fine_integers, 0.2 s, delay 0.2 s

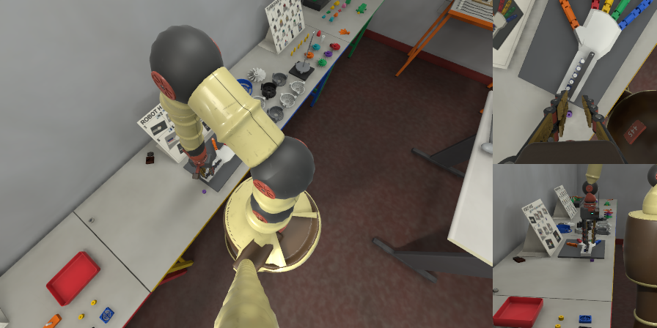R 382 4 94, 0 -1 -100, -82 -57 0, 31. Camera 14 145 973, 26 -31 -91, -77 -64 0
38218,373,9414,27839,-14485,70,3096

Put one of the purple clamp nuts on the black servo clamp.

37336,3054,9452,29751,-10185,-52,3038
